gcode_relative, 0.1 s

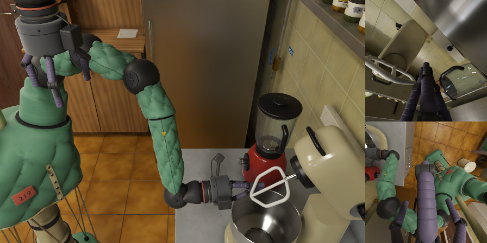R 413 77 630, 0 0 -100, 0 -100 0, 102. L 702 447 264, 64 76 5, -23 26 -94, 2. Camera 941 -113 949, -55 56 -62, 71 71 0

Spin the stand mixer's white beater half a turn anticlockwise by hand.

T2 G91 G1 X-1.5 Y-4.3 Z5.6 A0.0 B0.0 C0.0 S0.0
